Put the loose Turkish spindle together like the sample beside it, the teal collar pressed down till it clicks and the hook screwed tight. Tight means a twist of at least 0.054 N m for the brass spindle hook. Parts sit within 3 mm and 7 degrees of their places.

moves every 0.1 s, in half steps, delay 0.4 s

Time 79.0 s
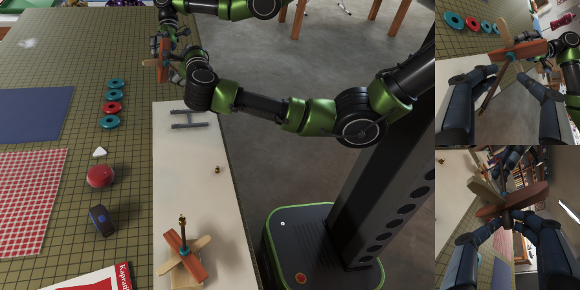C544 R460622471490510401470405493013t500484645i512515645m488514646e543584500 L476616450458552575529429565031t500524646i512477646m488477647e580602380

L618580488496504493500
L616580481494504492500
L613578474492506490500
L611580466489506487500
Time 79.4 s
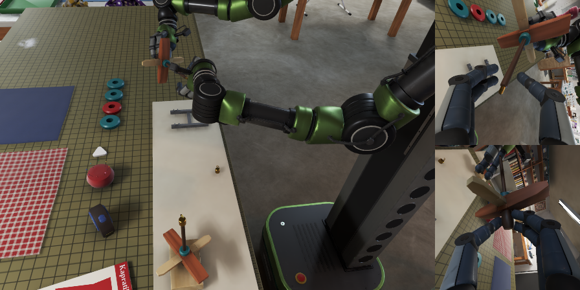C544 R460622471491510401470405493013t500484645i512515645m488514646e543584500 L485626447461555574528430566031t500524646i512477646m488477647e587606378

L601578457484504482500
L567570446477500476500
L525560438470496472500
L487544435466492471500
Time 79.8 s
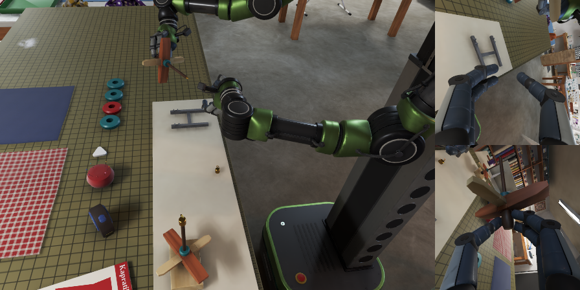C544 R460622471490510401470405493013t500484645i512515645m488514646e542584500 L503639445465559573527432568031t500524646i512477646m488477647e603611375

L467532434462490472500
L474520440459488475500
L485514443458486477500
L500512442458484479500
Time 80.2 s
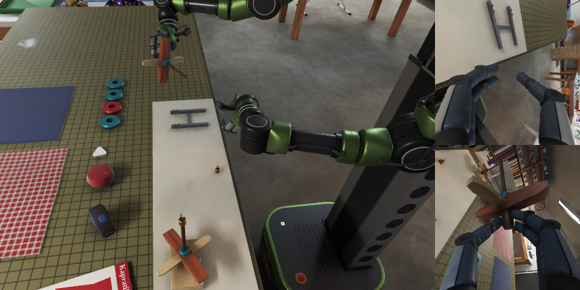C544 R460622471490510401470405493013t500484645i512515645m488514646e542584500 L516651437473570566520437575031t500524646i512477646m488477647e612613373

L500512440458482479500
L489510436460482478500
L476508437461480476500
L470504437461480476500
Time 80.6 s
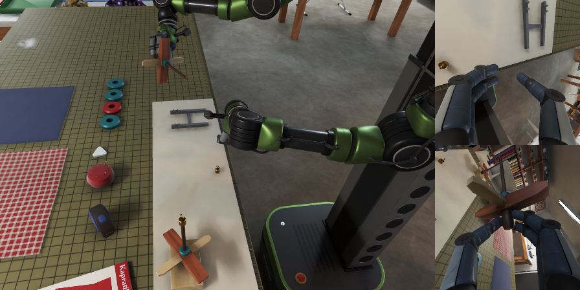C544 R460622471490510401470405493013t500484645i512515645m488514646e542584500 L511657427481586548507452588031t500524646i512477646m488477647e607612373

L476504440460482478500
L488508450463484483500
L499516461468486486500
L506524477
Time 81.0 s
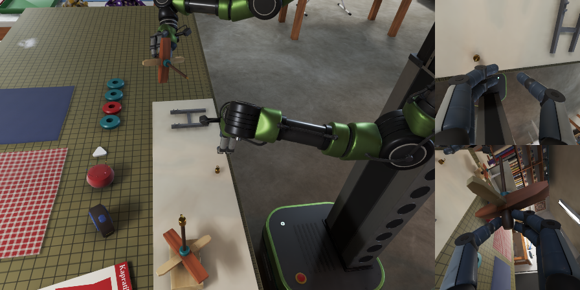C544 R460622471490510401470405493013t500484645i512515645m488514646e542584500 L511659418487595529495470595031t500524646i512477646m488477647e604611373

L507530487489496495500
L506524493
hold
hold
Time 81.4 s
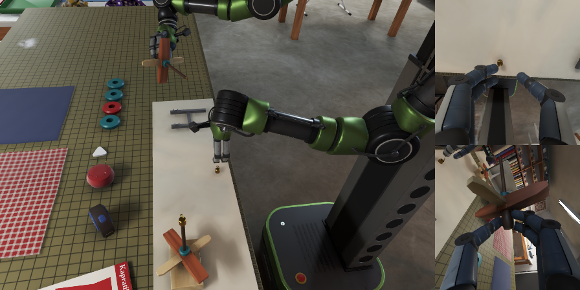C544 R460622471490510401470405493013t500484645i512515645m488514646e542584500 L507660409497600508483492598031t500524646i512477646m488477647e598610375

hold
hold
L500514498
L499528498
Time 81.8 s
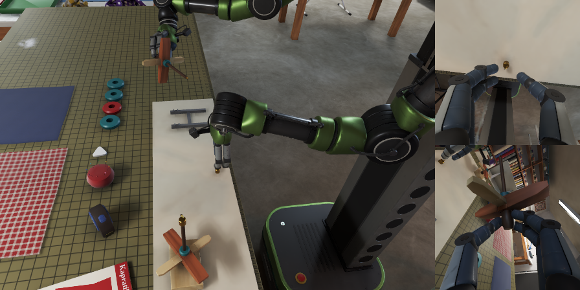C544 R460622471490510401470405493013t500484645i512515645m488514646e542584500 L508664406500600501480499598031t500524646i512477646m488477647e597609375

L499542498
L499544496
L499538496
L499530496
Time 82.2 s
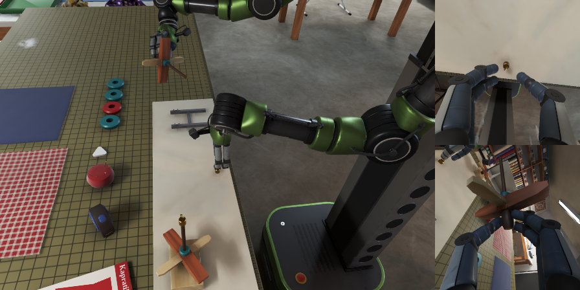C544 R460622471490510401470405493013t500484645i512515645m488514646e542584500 L508666406500600501480499598031t500524646i512477646m488477647e597609375

L500520498
L500512498
L502506499
hold
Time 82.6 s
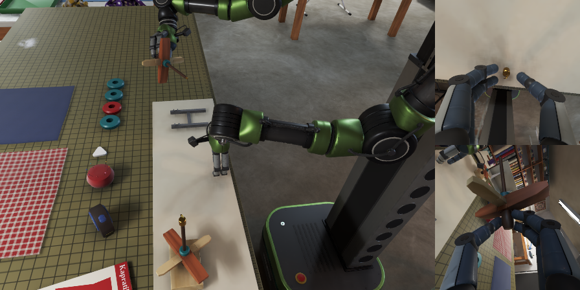C544 R460622471490510401470405493013t500484645i512515645m488514646e542584500 L507673406500600501480499598031t500524646i512477646m488477647e596609375

L502500499
hold
hold
Lt500495500i500504500m500505500
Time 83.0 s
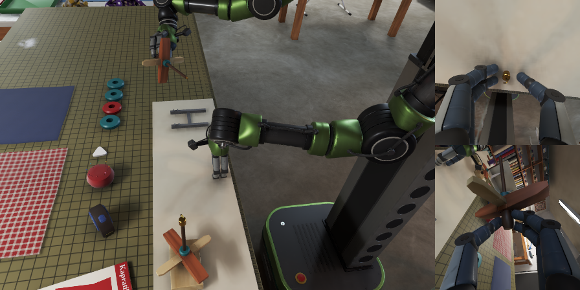C544 R460622471490510401470405493013t500484645i512515645m488514646e542584500 L507675406500600501480499598031t500524646i512477646m488477647e596609375

hold
Lt500495500i500504500m500505500
Lt500495500i500504500m500505500
Lt500495500i500504500m500505500
Lt500495500i500504500m500505500
Lt500495500i500505500m500505500
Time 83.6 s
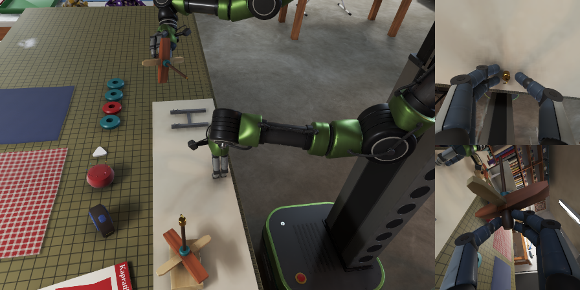C544 R460622471490510401470405493013t500484645i512515645m488514646e542584500 L507675406500600501480499598023t500521646i512480646m488481647e596609375

Lt500495500i500504500m500505500
Lt500495500i500505500m500505500
Lt500497500i500505500m500503500
Lt500500499i500505500m500500499
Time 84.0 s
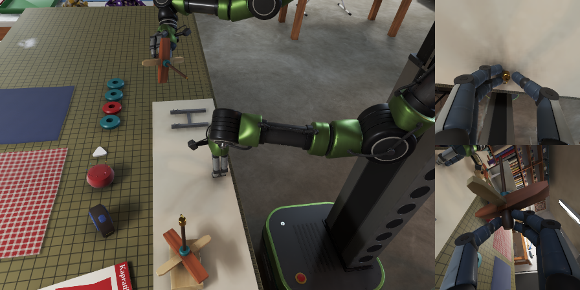C544 R460622471490510401470405493013t500484645i512515645m488514646e542584500 L507675406500600501480499598013t500515646i512484646m488486647e596609375

Li500505500
Li500505500
Li500505500m500501500
Lt500497499i500501499m500503499
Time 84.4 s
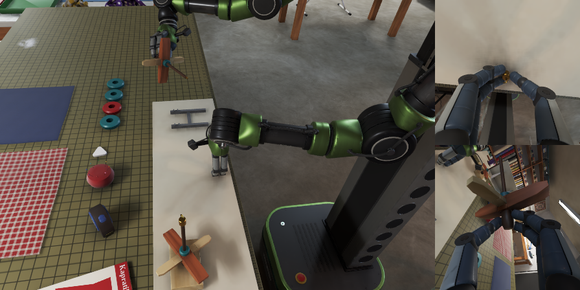C544 R460622471490510401470405493013t500484645i512515645m488514646e542584500 L507675406500600501480499598006t500512646i512489647m488488647e596609375

Lt500494498i500502498m500505498
L502494499t500496499i500501499m500503499
L500472498504498501500i500501499
L500446500508496502500i500502499m500503499
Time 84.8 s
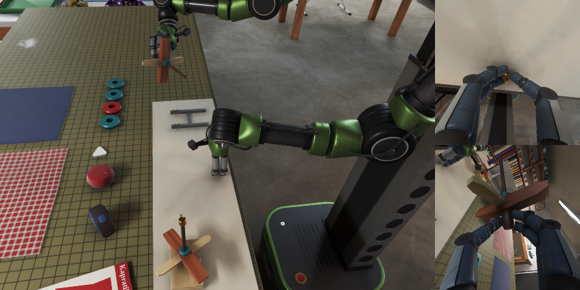C544 R460622471490510401470405493013t500484645i512515645m488514646e542584500 L507675406500600501480499598005t500513645i512494647m488488647e596609375

L494434507520490503500t500496499m500504499
L490436514532486504500
L487446518542482504500
L487452518547480503500t500496498i500503499m500505498
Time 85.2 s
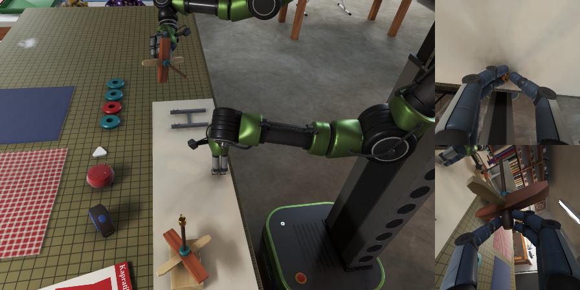C544 R460622471490510401470405493013t500484645i512515645m488514646e542584500 L507673406500600502480498598003t500511645i512493646m488488646e596609375

L487458518547480503500
L487458518547480503500t500495498
L489460518548480506500
L489458518548480506500m500505498
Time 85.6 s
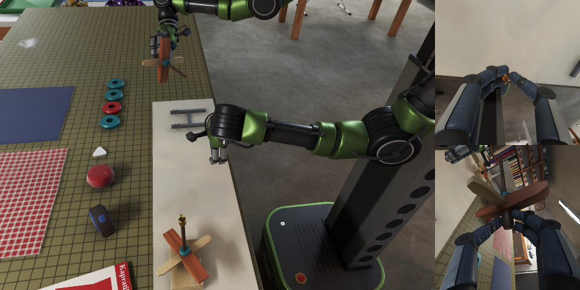C544 R460622471490510401470405493013t500484645i512515645m488514646e542584500 L505663409497598518473482594003t500511645i512494646m488489647e598610374

L492460517548478506500m500506498
L491458518547480503500i500503499
L492458517547478503500t500495498
L490456516547480503500t500494498
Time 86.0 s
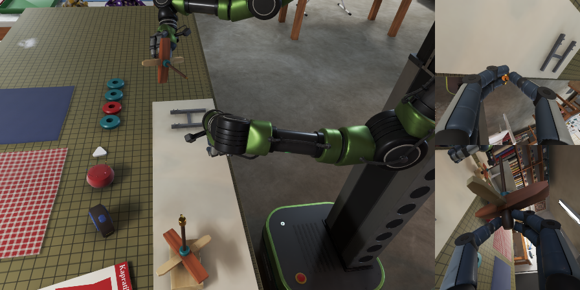C544 R460622471490510401470405493013t500484645i512515645m488514646e542584500 L502657412492590542463458583002t500510645i512494646m488489646e600610372

L490454514547478503500m500507498
L490452514549478504500
L492450515549478504500
L492452515547478503500
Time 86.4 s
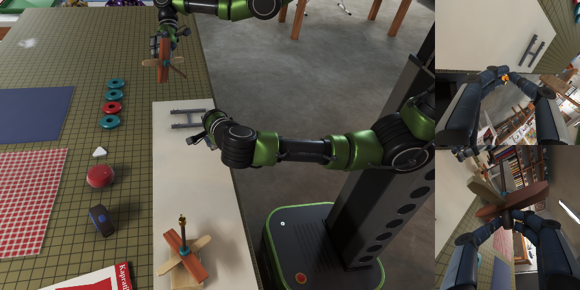C544 R460622471490510401470405493013t500484645i512515645m488514646e542584500 L500650416484576562456438565002t500510645i512494646m488489646e603611371

L492450517547478501500
L490450516547480501500
L492450515548480499500
L491448510548478499500
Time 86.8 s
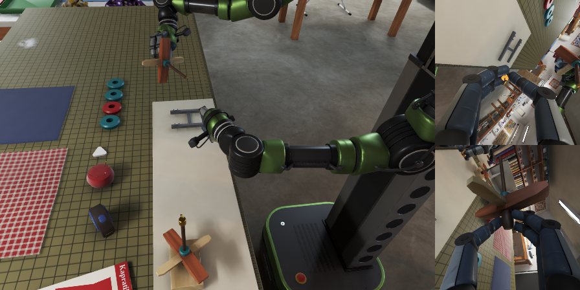C544 R460622471490510401470405493013t500484645i512515645m488514646e542584500 L498642419475558578451423541001t500510645i512494646m488489647e607612370

L493444511548478499500
L494440509548478499500
L493438511548480499500
L493438511546480497500t500495498m500508496
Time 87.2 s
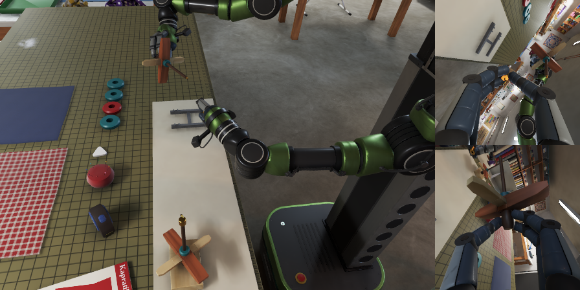C544 R460622471490510401470405493013t500484645i512515645m488514646e542584500 L496634422465536586447416514001t500510645i512494646m488489647e610612371

L488446516540482497500
L485456519534486496500
L482472522523490497500
L480484524
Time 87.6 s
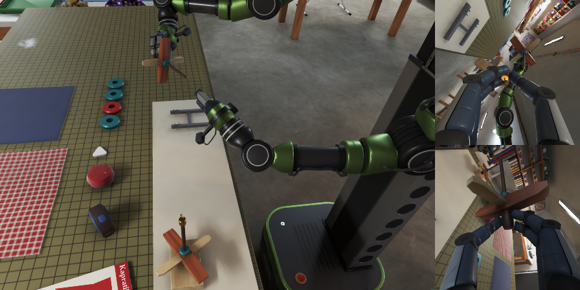C544 R460622471490510401470405493013t500484645i512515645m488514646e542584500 L495624424455514588447417486001t500510645i512495646m488489647e614613371

L486494517
hold
L500498502
hold
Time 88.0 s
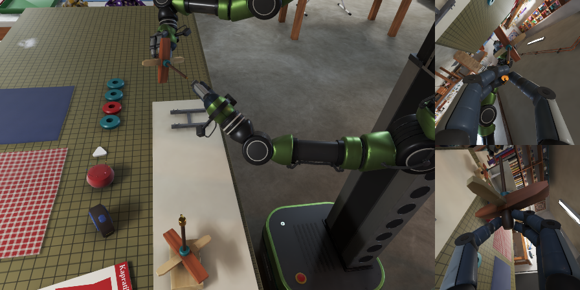C544 R460622471490510401470405493013t500484645i512515645m488514646e542584500 L492617427449499586447422468001t500510645i512495646m488489646e614613372

hold
L495502503505512505500i500501500
L488504505510524509500
L482506508516534512500
L479506509518538513500
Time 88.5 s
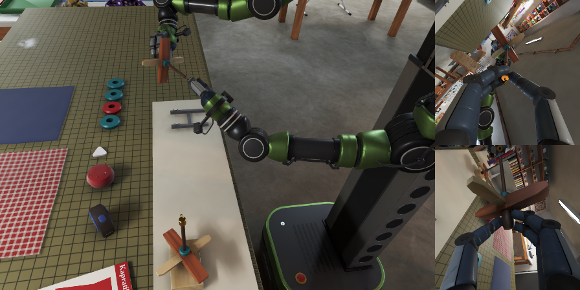C544 R460622471490510401470405493013t500484645i512515645m488514646e542584500 L490616429448498585447422466001t500510645i512495646m488489646e612613373

L479506509518538511500
L482504508516536510500
L489502503510528509500
L496500501507518506500
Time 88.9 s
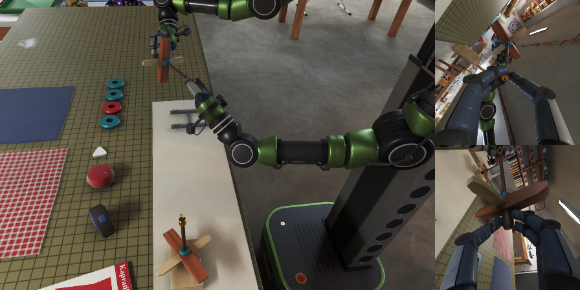C544 R460622471490510401470405493013t500484645i512515645m488514646e542584500 L488617430459491591447422468001t500510645i512494646m488489646e605611373

hold
hold
hold
hold
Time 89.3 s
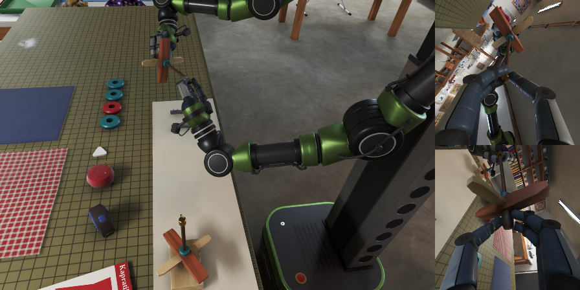C544 R460622471490510401470405493013t500484645i512515645m488514646e542584500 L485618432477482596445421472001t500510645i512494646m488489646e588606375

hold
L501498502
L501498506
L501498506
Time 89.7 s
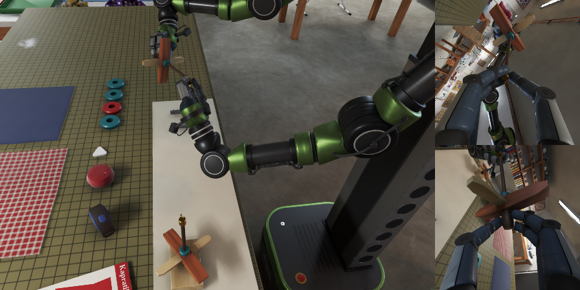C544 R460622471490510401470405493013t500484645i512515645m488514646e543584500 L485618432479480596445421472001t500510645i512494646m488489646e584604375

L499498504
L500498502498498500500
L501498502495494497500
L503496503489484493500
L507494504484476490500
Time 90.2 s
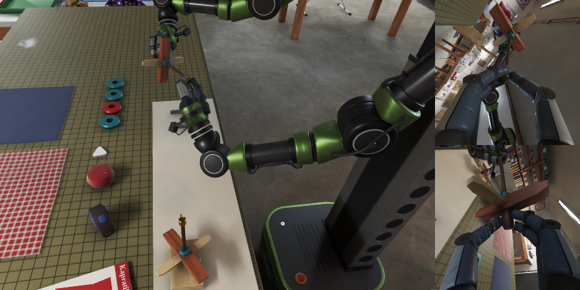C544 R460622471490510401470405493013t500484645i512515645m488514646e542584500 L485618433479481596445421472001t500510645i512494646m488489646e584604375

L510492502480468489500
L510492500479466486500
L510492500479466486500
L508492500480468489500
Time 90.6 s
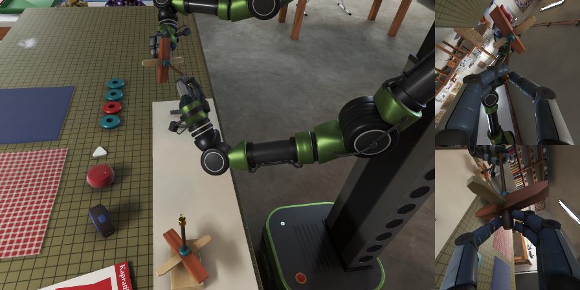C544 R460622471490510401470405493013t500484645i512515645m488514646e542584500 L484618433476483596445421473001t500510645i512494646m488489646e586605375

L506494499482474489500
L504494499485480492500
L504496499
L504498501
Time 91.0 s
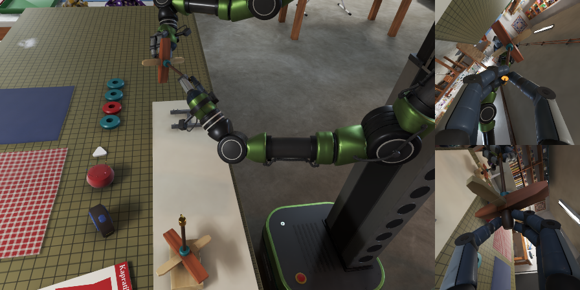C544 R460622471491510401470405493013t500484645i512515645m488513646e542584500 L485618434459497591444422472001t500510645i512494646m488489646e600610375

hold
L502498499
hold
hold
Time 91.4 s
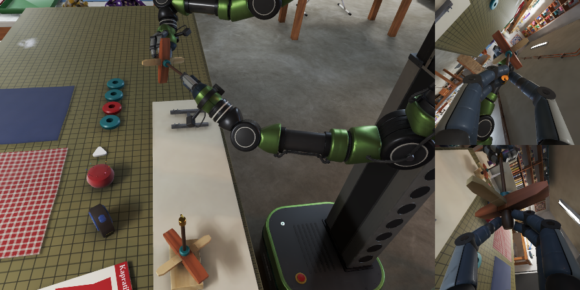C544 R460622471491510401470405493013t500484645i512515645m488513646e542584500 L485617434448507585444422472001t500510645i512494646m488489646e608612374

L502496499478502530500
L502494500456504561500
L502492500432506592500
L506494501422510608500
L508496502417512613500
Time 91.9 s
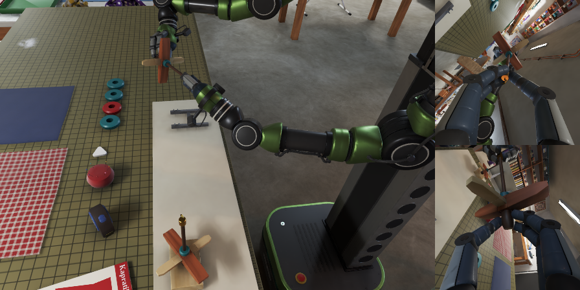C544 R460622471491510401470405493013t500484645i512515645m488513646e542584500 L485617434448507585444422472001t500510645i512494646m488489646e608612374

L508498502414512617500
L508498502412512616500
L510500502412512616500
L510500502412514616500
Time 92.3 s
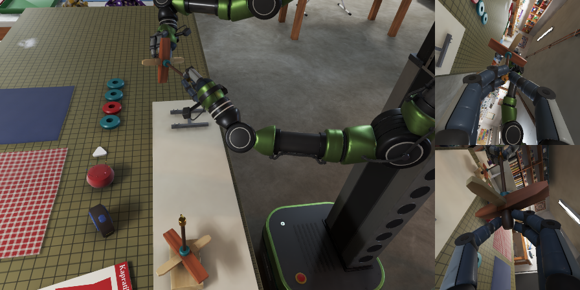C544 R460622471490510401470405493013t500484645i512515645m488513646e542584500 L485617434446511583480402500001t500510645i512494646m488490646e603611374

L508502502412514616500
L506502501412514616500
L504504499412512616500
L504504499412512616500
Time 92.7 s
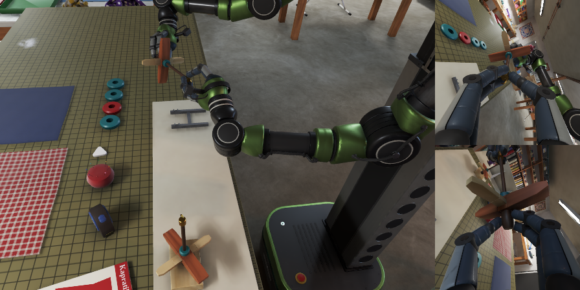C544 R460622471490510401470405493013t500484645i512515645m488513646e542584500 L486617435442515580541420545001t500510645i512494646m488490646e597609374

L504504499412512616500
L504502499412512616500
L503502497412510616500
L501504496412510616500
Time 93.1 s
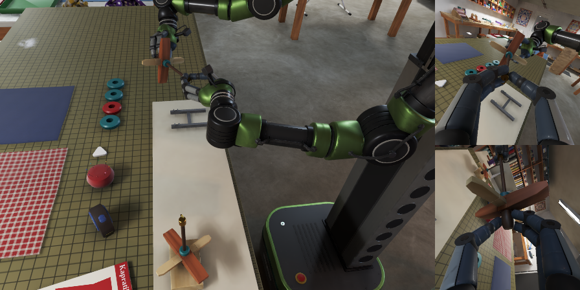C544 R460622471490510401470405493013t500484645i512515645m488513646e542584500 L486617435437514577576489564001t500510645i512494646m488490646e595609373

L501504496412510616500
L499502496412510616500
L499502496412510616500
L497500495412510616500
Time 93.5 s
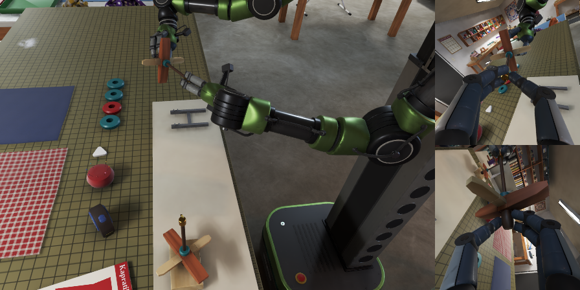C544 R460622471491510401470405493013t500484645i512515645m488513646e542584500 L486618435434509575561564546001t500510645i512494646m488490646e598610374

L497500495412510616500
L499498496414510617500
L499496496414510617500
L501496496417508613500
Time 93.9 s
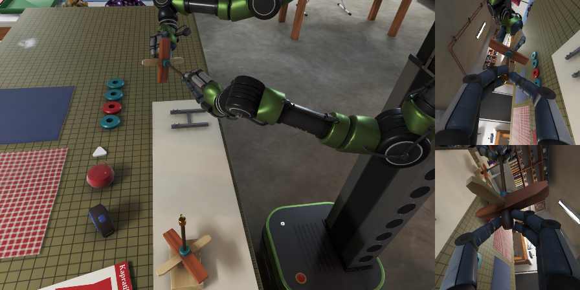C544 R460622471490510401470405493013t500484645i512515645m488513646e542584500 L486619435435503576507600502001t500510645i512494646m488490646e605612375

L501496496425508603500
L502496499447506572500
L502498499472502540500
hold
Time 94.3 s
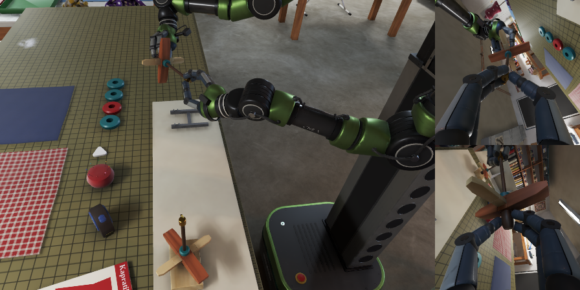C544 R460622471490510401470405493013t500484645i512515645m488513646e542584500 L485619435440500580446574459001t500510645i512494646m488490646e612613374

hold
hold
L502498499502500500500
Li500503499m500506498
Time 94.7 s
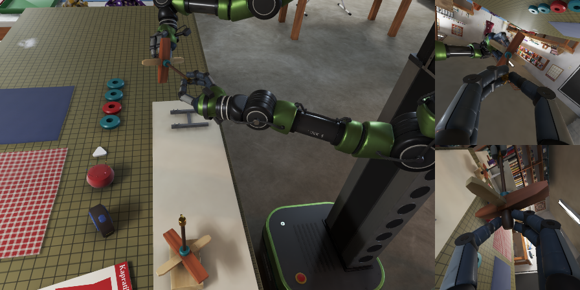C544 R460622471491510401470405493013t500484645i512515645m488513646e542584500 L485619434443501582421526445001t500510645i512494646m488490646e614613374

hold
hold
Lt500497499i500501499m500503499
Lt500501500i500499500m500501500
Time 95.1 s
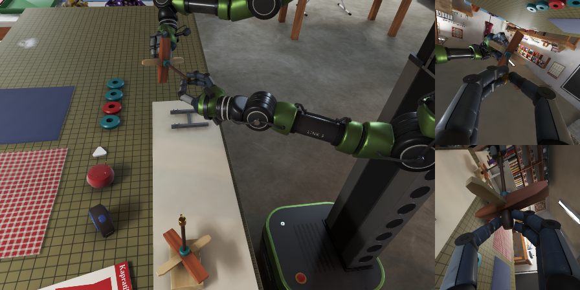C544 R460622471491510401470405493013t500484645i512515645m488513646e542584500 L485619434443500582420523444001t500510645i512494646m488490646e614613374

Lt500502500i500498500m500499500
Lt500503500i500497500m500497500
Lt500504500i500496500m500496500
Lt500508500i500487500m500491500
Lt500515501i500478500m500483500
Li500483500m500488500
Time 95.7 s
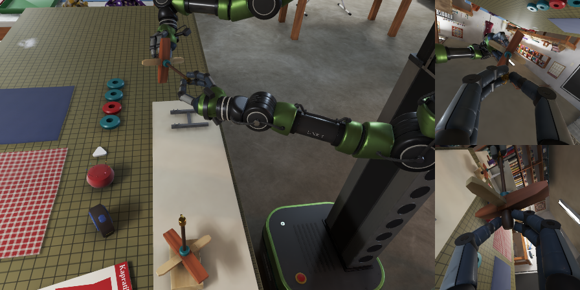C544 R460622471490510401470405493013t500484645i512515645m488513646e542584500 L485619434443500582420524444002t500511645i512493646m488489646e614613374

hold
Li500497500
hold
hold
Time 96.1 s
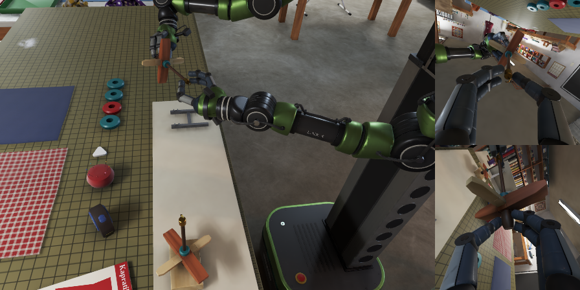C544 R460622471490510401470405493013t500484645i512515645m488513646e542584500 L485619434443500582420524444020t500519645i512483646m488481646e614613374

L504496499509498482500
L505494503523492448500
L507492504542490413500
L507494504561490395500
L506498501573490386500
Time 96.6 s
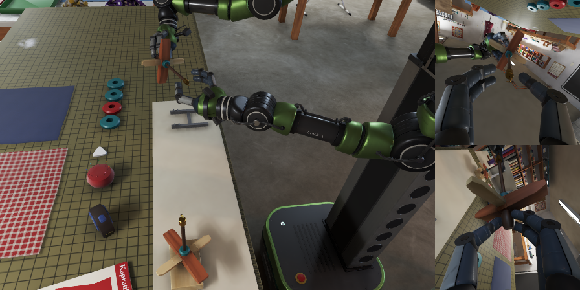C544 R460622471490510401470405493013t500484645i512515645m488513646e542584500 L485619434443500582420524444038t500528646i512473646m488473646e614613374

L506500501580492386500
L506500501582492384500
L506500499584492385500
L506498499584492385500
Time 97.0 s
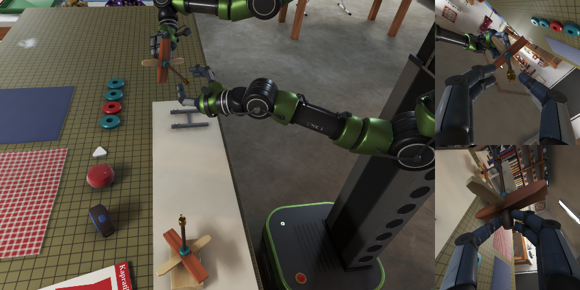C544 R460622471490510401470405493013t500484645i512515645m488513646e542584500 L485618435440506580438560449038t500528646i512473646m488473646e612613374

L506496499585492387500
L504496499585492387500
L504496499586492385500
L502496499586492385500
